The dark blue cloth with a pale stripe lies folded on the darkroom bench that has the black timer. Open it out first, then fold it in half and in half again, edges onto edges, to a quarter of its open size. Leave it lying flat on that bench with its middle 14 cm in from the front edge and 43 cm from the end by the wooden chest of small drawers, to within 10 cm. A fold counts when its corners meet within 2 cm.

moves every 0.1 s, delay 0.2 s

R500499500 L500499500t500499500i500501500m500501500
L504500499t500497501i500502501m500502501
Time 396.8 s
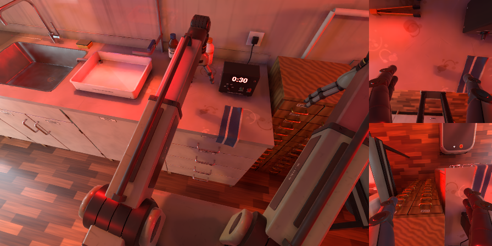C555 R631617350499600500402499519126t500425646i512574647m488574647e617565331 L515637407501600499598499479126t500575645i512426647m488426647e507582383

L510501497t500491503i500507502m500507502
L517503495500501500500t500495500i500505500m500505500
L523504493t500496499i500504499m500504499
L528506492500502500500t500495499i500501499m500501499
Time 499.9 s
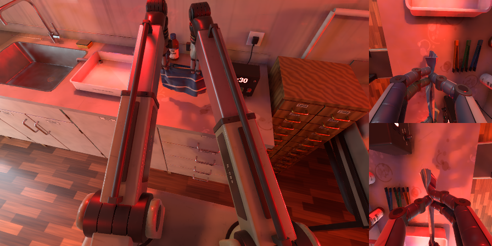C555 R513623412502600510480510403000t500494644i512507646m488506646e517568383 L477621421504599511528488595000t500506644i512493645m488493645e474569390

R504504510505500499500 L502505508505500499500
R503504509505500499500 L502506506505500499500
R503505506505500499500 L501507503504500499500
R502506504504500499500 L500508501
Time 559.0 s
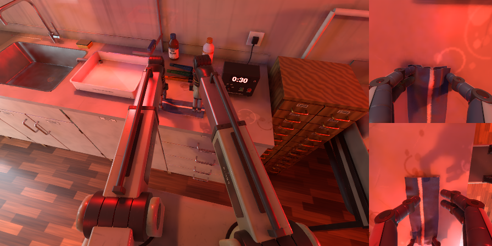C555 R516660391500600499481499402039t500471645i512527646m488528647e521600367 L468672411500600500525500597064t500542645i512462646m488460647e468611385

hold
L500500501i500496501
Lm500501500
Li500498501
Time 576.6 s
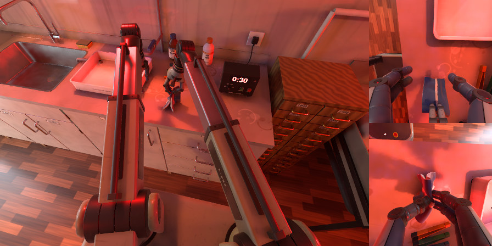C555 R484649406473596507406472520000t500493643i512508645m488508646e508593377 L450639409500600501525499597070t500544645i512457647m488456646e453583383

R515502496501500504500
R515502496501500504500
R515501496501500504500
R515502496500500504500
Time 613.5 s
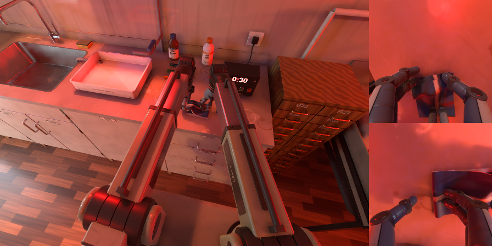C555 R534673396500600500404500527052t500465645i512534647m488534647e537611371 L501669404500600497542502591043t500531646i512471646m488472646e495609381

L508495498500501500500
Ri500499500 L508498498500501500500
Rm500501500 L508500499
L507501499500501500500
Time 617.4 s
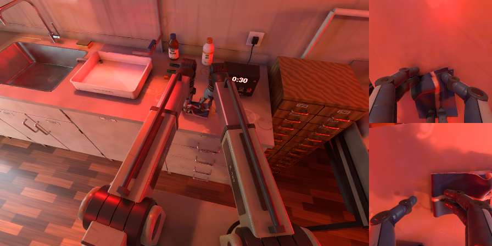C555 R533671396500600501403500525053t500465645i512534647m488535647e536609370 L503672404500600498545501590043t500531645i512471646m488470646e497611380

R494499491500498500500
R494499491500498500500
R496501493500498500500
R497502495
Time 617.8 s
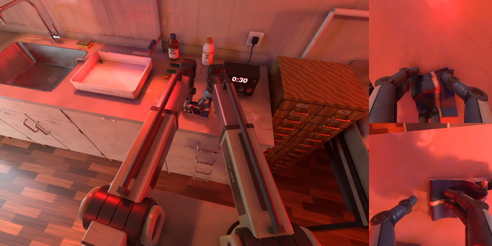C555 R531670393500600501403500523053t500465645i512534647m488535647e534609367 L503672404500600498545501590043t500531645i512471646m488470646e497611380

R499503496500499500500
R499504497500499500500
hold
hold
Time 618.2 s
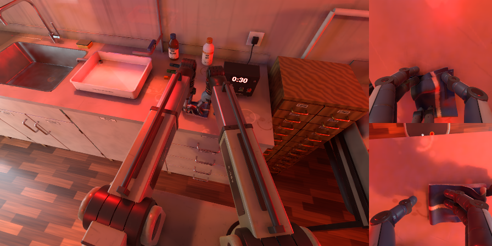C555 R530671391500600501402500521052t500465645i512534647m488535647e533609365 L503672404500600498545501590043t500531645i512471646m488470646e497611380

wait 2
Lt500502501
R500500500
R500501500
hold
R500501501
R500501501
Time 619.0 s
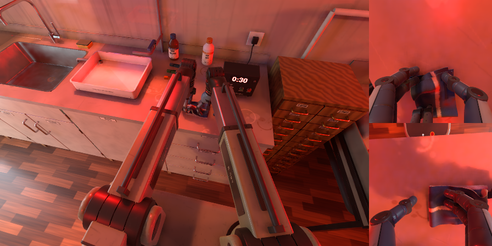C555 R530672390500600501402500520052t500465645i512534647m488535647e533610365 L503672404500600498545501590043t500531646i512471646m488470646e497611380

hold
R500501500
R500501500m500500499
hold
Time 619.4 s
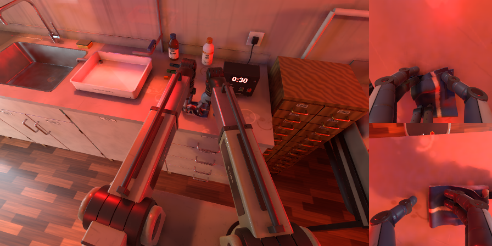C555 R530672390500600501402500520052t500465645i512534647m488535647e533611365 L503672404500600498545501590043t500531646i512471646m488470646e497611380

hold
L500499500499500500500
R500501500
L499498500
L500498500
L501497500
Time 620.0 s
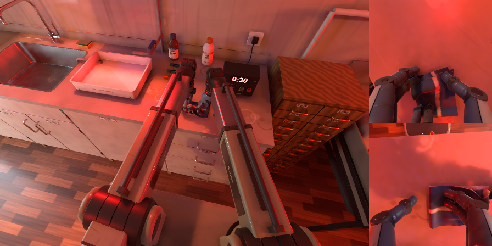C555 R530673390500600501402499520052t500465645i512534647m488535646e533611365 L503671404500600498545501589044t500531646i512471646m488470646e497610380

Rm500500501 L503497500501499500500
Ri500501500 L504498500502499500500t500500499
L504500499t500499499
L503502499
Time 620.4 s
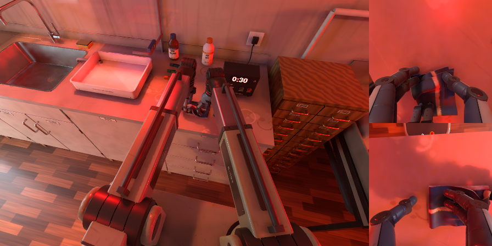C555 R530673390499600501402499520052t500465645i512534647m488534646e533611364 L503671404500600498544502590044t500532646i512471646m488470646e497610380

L502504499501500500500t500499500
hold
hold
hold
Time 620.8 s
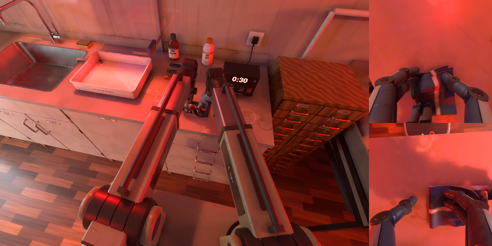C555 R530673390499600501402499520052t500465645i512534646m488534647e533611364 L504671403500600500544500590044t500531645i512471646m488470646e498610379

L500501500
L500502500
L500503500
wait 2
L500503499
hold
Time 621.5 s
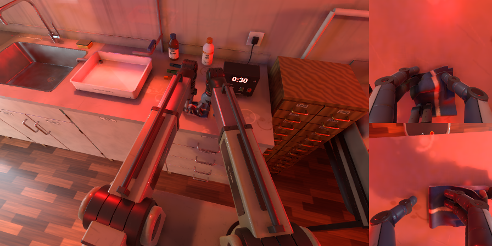C555 R530673390499600501402499520052t500465645i512534646m488534647e533611365 L504672404501600501544499590043t500531645i512471646m488470646e498611378

hold
L500503500
Rm500500499
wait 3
L500504499500501501500
Rm500500501 L500504499501501501500
L500504499502501502500m500500501
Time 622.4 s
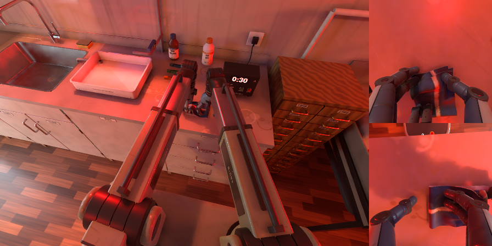C555 R530673390499600501402499520052t500465645i512534646m488534646e533611365 L504672404501600501544498590043t500531645i512471646m488470646e497611378

Ri500501501 L500504500502501502500t500499501
L500504500502501502500t500499501m500500501
hold
L500504500
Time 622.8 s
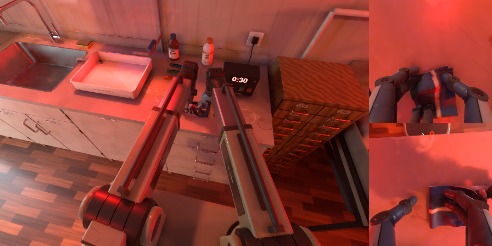C555 R530673390499600501402499520053t500465645i512534647m488535647e533611365 L504672404499600504545496589043t500531646i512471646m488471646e498611377

L500503500500501501500
Ri500501500
Rm500499500
hold
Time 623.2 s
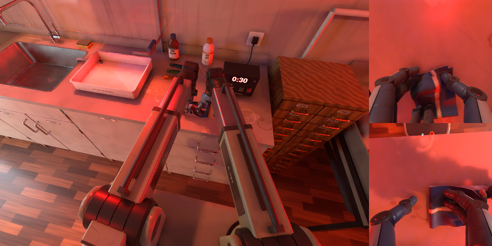C555 R530673390499600501402499520052t500465645i512534647m488535647e533611365 L504672404498600505545496589043t500531646i512471646m488471646e498611376

Lt500500499
Lm500499501
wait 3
R501500500 Lt500499500
hold
R502501500
R502501500 Lm500498501
R503500500 Lt500499501m500498502
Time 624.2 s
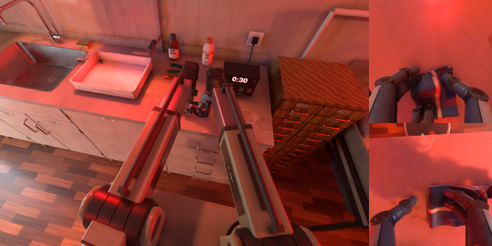C555 R530673390499600501402499520053t500465645i512535647m488534647e533611365 L504672403498600505546497589043t500531645i512471646m488471646e499611376

R504500500
R504501500
R504501499i500499500 L499504501
R505501499 Lm500497501
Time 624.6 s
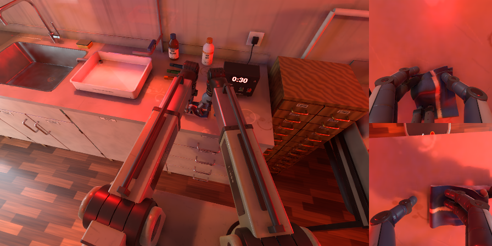C555 R531673390499600501402499520053t500465645i512536647m488534647e534611365 L504672403498600505546497589042t500530646i512471646m488471647e499611376

R505500499i500498500
R504501500
R504501500i500497499 L499503500t500500499
hold
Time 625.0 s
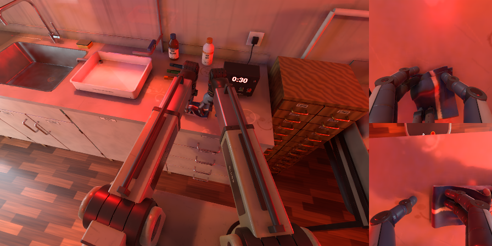C555 R533673390499600501402499520053t500465645i512536647m488535647e535611364 L504672404498600505546497589042t500530646i512471646m488471647e499611376

R503500500
Ri500498500 Lm500497501
R501500500 L500503501t500501500
hold
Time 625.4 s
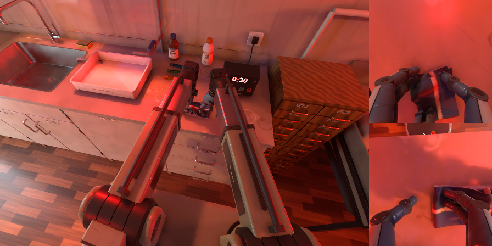C555 R533673390499600501402499520053t500465645i512534646m488535647e536611364 L504672403498600505546497589042t500530645i512471646m488471647e499611376

Rm500498500
Lm500497501
Ri500499501 L500500500500500500500
Rm500498500 Lt500500501
L499500500500499499500
L498498500
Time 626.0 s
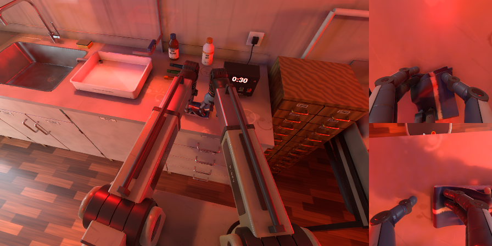C555 R534673390500600501402499520052t500465645i512534647m488535647e536611364 L504672403498600504546497589043t500531645i512471646m488470647e499611376

Rm500498500 L498496501500499499500m500497500
Ri500501500 L498493501499499499500
L498491501m500500499
L498490501498499499500m500502499
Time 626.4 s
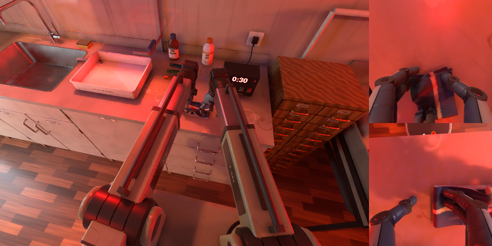C555 R534673390499600501402499520052t500465645i512533647m488534647e536611364 L504671403499600504545497589044t500531646i512471646m488468647e498610376

L498491501
Rm500499500 L498492501498500499500m500502500
L499493501
hold
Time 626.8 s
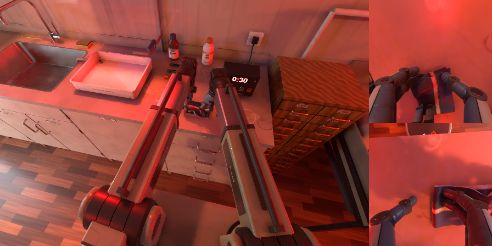C555 R534673390499600501402499520052t500465645i512534647m488534647e536611364 L503668404500600502544498590044t500531646i512471646m488469646e497608378

hold
hold
Ri500501500m500500499 L501498500
L503498499500501500500
L505497498
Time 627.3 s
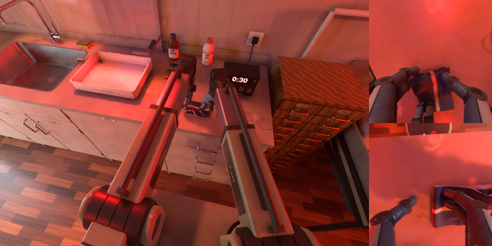C555 R534673390499600501402499520052t500465645i512534647m488534647e536611364 L503667404501600501544499590043t500531646i512471646m488470646e497606378

Rm500500501 L506496498500501501500t500501499i500499500m500499500
Ri500501500m500500501 L507496498500501501500
L508497498500502501500
L510499497
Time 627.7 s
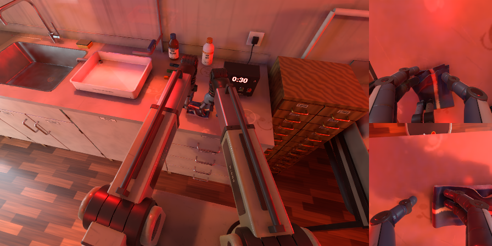C555 R534673390500600501402499520052t500465645i512534647m488534646e536611364 L505666403500600501545499589044t500531646i512470646m488470646e498606378

L511500497500502501500i500499500
L511500497500502501500
Ri500501500 L511501497500502501500
L510501497500502501500
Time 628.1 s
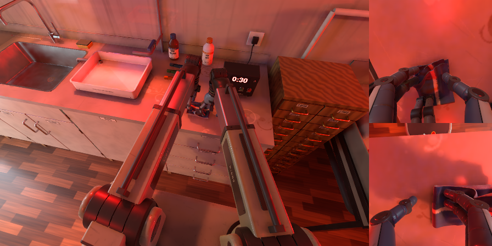C555 R534673390500600501402499520052t500465645i512534646m488534647e536611364 L508665403499600501547499588045t500532645i512470646m488470646e501605377

L508502498
L504504499
L501507500
Ri500501500 L499508500
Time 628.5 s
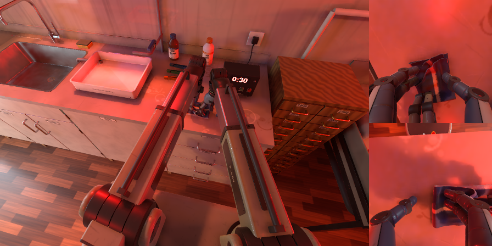C555 R534673390500600501402499520052t500465645i512534646m488534647e536611364 L511666402498600501549500587045t500532645i512469646m488470646e504606377

L498508501
L497506501
L496505501
L496505501
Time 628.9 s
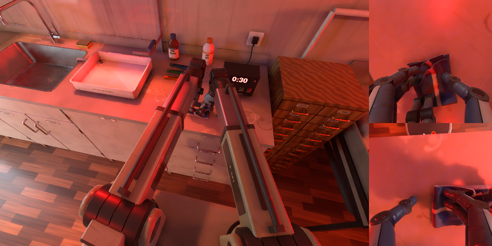C555 R534673390500600501402499520052t500465645i512535646m488534647e536611364 L511669402498600501549500587045t500532645i512469646m488470646e504608377

Rm500501500 L496504501
L498503501
hold
L500500500
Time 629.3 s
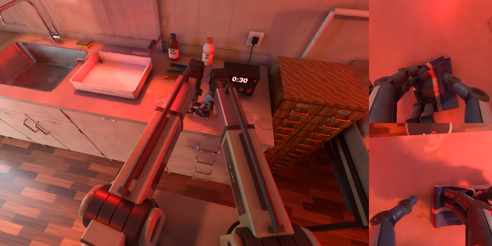C555 R534673390500600501402499520053t500465645i512535646m488534647e536611364 L510671402498600501549500587045t500532645i512469646m488470646e503610377

Ri500501501
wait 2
L499500500
hold
L498501501
Ri500501500
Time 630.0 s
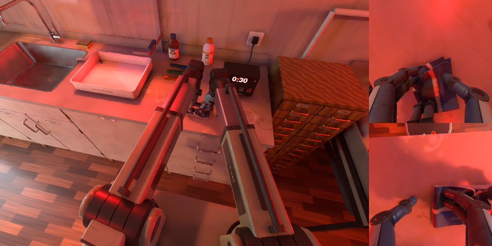C555 R534673390499600501402499520053t500465645i512534647m488535647e536611364 L509671402498600501549500587045t500532645i512469646m488470646e503610377

L498501501
L497501500
Rm500500501 L497501500
L496501501t500501501
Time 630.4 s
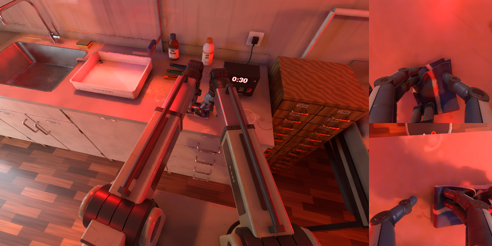C555 R534673390499600501402499520053t500465645i512534647m488535647e536611364 L509672403498600501549500587045t500532645i512469646m488470646e503611377

Rm500499500 L496500501
L495500501
L495501501
L494501501
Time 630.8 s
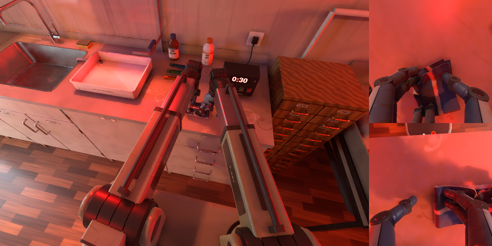C555 R534673390499600501402499520053t500465645i512534647m488535647e536611364 L508672403498600501549499587045t500532646i512469646m488470646e501611378

L495500502
L495500502
Rm500498500 L495500502
hold
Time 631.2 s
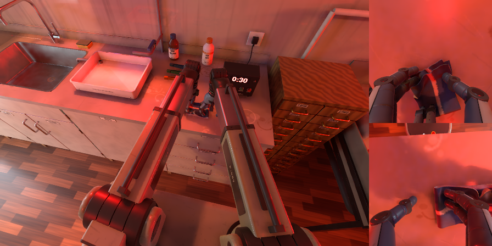C555 R533673390499600501402499520053t500465645i512535647m488536647e536611364 L506672403499600502549499587045t500532646i512469646m488470646e500611378

L497501501
Rm500497500
hold
Rm500496500
hold
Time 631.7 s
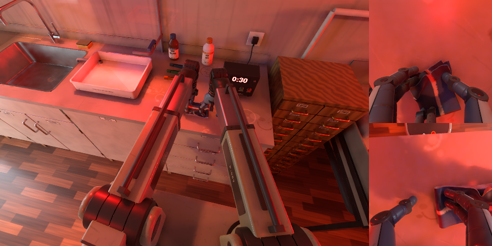C555 R533673390499600501402499520053t500465645i512535647m488535647e536611364 L505672403499600502550499587045t500532646i512469646m488470646e499611378

hold
Ri500499500m500496499
R501502500
L498500500500500501500
hold
hold
R500502499m500498500
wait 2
L499498501500500500500
L498497501501500500500
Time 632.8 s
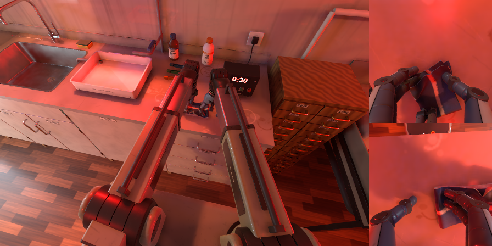C555 R533673390499600501402499520052t500465645i512534646m488533646e536611364 L505672403498600502550499587045t500532646i512469646m488470646e499611378

Rm500499501 L497495501502499499500t500500499
L498493500
Rm500500501 L499492500502500499500
L499491500502500499500
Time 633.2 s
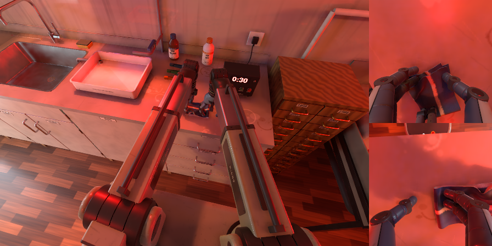C555 R533673390499600501402499520052t500465645i512534646m488533646e536611364 L504671404499600503549498587046t500532645i512469646m488470646e499610377

L500490499503500499500t500500501
Ri500500501m500501501 L501489498504500499500
L502488497504500499500
L504489497504500499500
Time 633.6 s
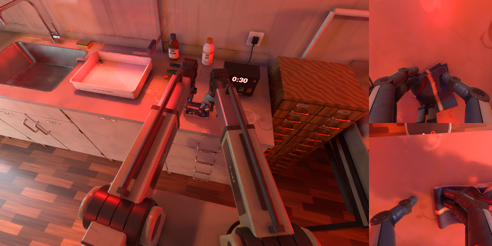C555 R533673390499600501402499520052t500465645i512534646m488533647e536611364 L504667403500600506549495587045t500532645i512469646m488470646e497608375

L505492497503500499500
Rm500501500 L507495497503500499500
L510498496
L512500496
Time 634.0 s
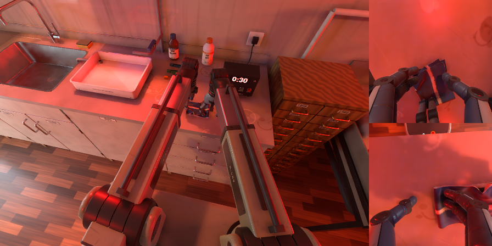C555 R533673390499600501402499520052t500465645i512534647m488533647e536611364 L505664402501599511549490586045t500532646i512469646m488470646e498605372

Rm500502500 L512501496
L510501496
L506504497
L503507498
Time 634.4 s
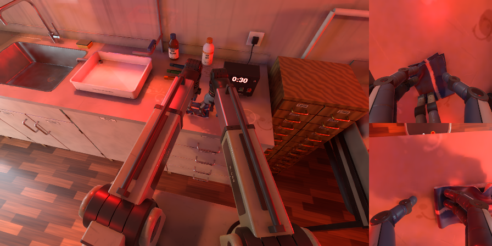C555 R533673390499600501402499520052t500465645i512534647m488534646e536611364 L509664401502599512549489586045t500532646i512469646m488470646e500605370

L501509499
L500509499
Ri500500499 L499508500
Rm500502501 L498506500
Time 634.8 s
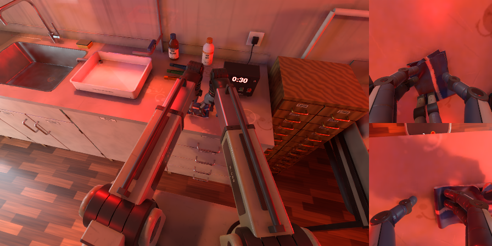C555 R533673390499600501402499521052t500465645i512534647m488534646e536611364 L510667400502599512549489586045t500532646i512469646m488470646e502607369

L498505501
L498504501
Ri500500501 L498503501
hold
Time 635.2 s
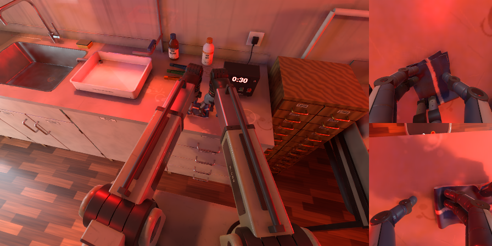C555 R534673390499600501402499521052t500465645i512535646m488534646e536611364 L510669400502599512549489586045t500532646i512469646m488470646e501609369

hold
Ri500499501
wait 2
Rm500503500 L500500500
hold
L500501500
Rm500502501
L500501500
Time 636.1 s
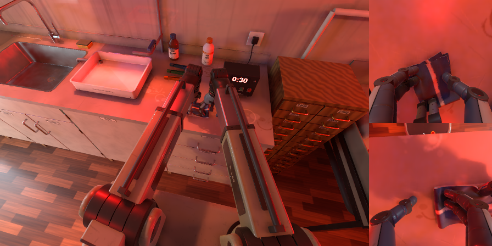C555 R533673390499600501402499521053t500465645i512535647m488535646e536611364 L509670401502599512549489586045t500532646i512469646m488470646e501610369

Ri500499500 L500501500
hold
L501501500m500499500
hold
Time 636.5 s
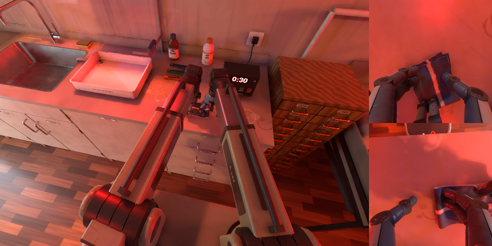C555 R533673390499600501402499521053t500465645i512534647m488535647e536611364 L509671401502599512549489586045t500532646i512469646m488470646e501610369

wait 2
L500500500
L499500501i500500501m500499501
L498501501
Rm500502500 L497500501
L496501501
L496500501i500499500
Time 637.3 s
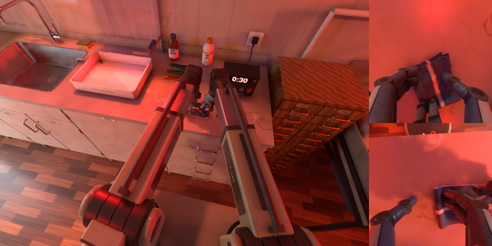C555 R534673390499600501402499521052t500465645i512534647m488535647e536611364 L509671401502599512549489586046t500532646i512469647m488469647e501610369

L496501501
L496500501
L496500501m500498500
L496500501
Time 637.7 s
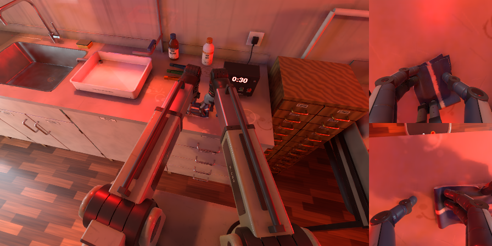C555 R533673390499600501402499521053t500465645i512534647m488535646e536611364 L508671401502599512549489586045t500532646i512470647m488470647e500610369

Rm500501501 L496501501
L497501501
R501502500 L498500501
Ri500499500
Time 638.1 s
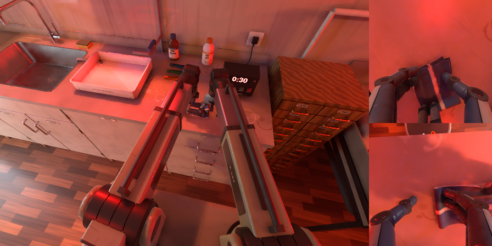C555 R533673390499600501402499520053t500465645i512535647m488535646e536611364 L507671401502599512549489586045t500532646i512469647m488470646e499610369

hold
Lm500497501
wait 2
R500500500 L499497500
R500498500m500501500 L499494501499501500500
R500495500 L499490501498501499500
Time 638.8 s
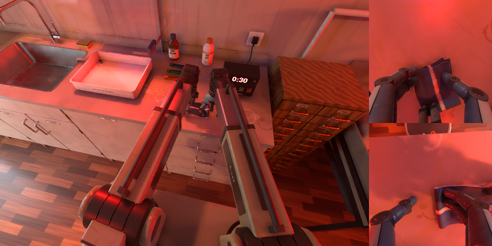C555 R534673390499600501402499520053t500465645i512535647m488535647e537611364 L506671401502599512549489586046t500532646i512469647m488470647e498610370

R500492500499500499500i500498499 L499489500t500501500i500499500m500498500
R500490500i500499500 L499488500498500499500m500500499
R500489500t500497500i500503500m500502500 L498488500498499499500t500503500i500497500m500499500
R499488500 L497489501497499498500m500499500
